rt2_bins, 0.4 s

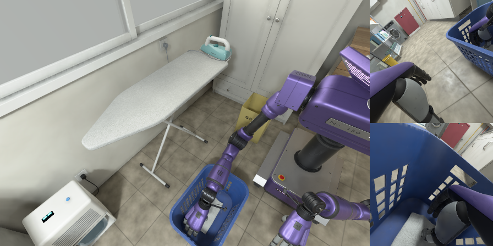R 907 -448 57, -2 0 -100, 100 1 -2, 55, tips 26 41 218, 37 122 219, 7 123 219, -22 123 213, -48 127 191. L 661 -5 261, 0 0 -100, -100 0 0, 168, tips 26 18 216, 37 -182 218, 7 -183 219, -22 -184 213, -49 -181 180. Camera 1195 -330 1591, -51 -42 -75, -62 78 -1

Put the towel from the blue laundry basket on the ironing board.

0 130 129 110 128 128 128 171 128 128 128 128 128 128 128 128 128 128 128 128 128 128 128 128 128 128 128 128 128 0 128 128 128 128 128 128 128 128 128 128 128 128 128 128 128
